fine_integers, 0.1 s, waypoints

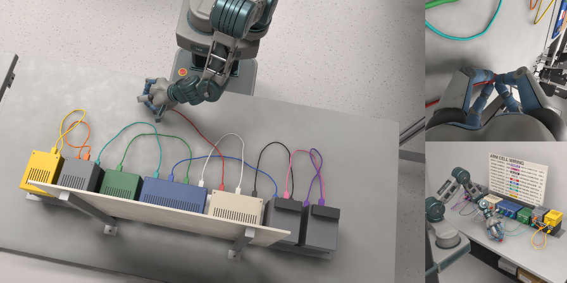R 373 -167 30, -13 -71 -69, -79 -35 51, 9, tips 0 -19 155, 9 0 150, 0 9 150, -20 0 156. Base. Camera 927 152 1248, -33 -5 -94, -17 98 1
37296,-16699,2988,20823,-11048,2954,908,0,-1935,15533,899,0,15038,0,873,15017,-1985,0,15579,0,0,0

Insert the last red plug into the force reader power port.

37524,-16727,4714,21254,-10307,3318,0,0,205,14288,-1149,0,13542,0,-1065,13567,1459,0,13187,25,0,-10
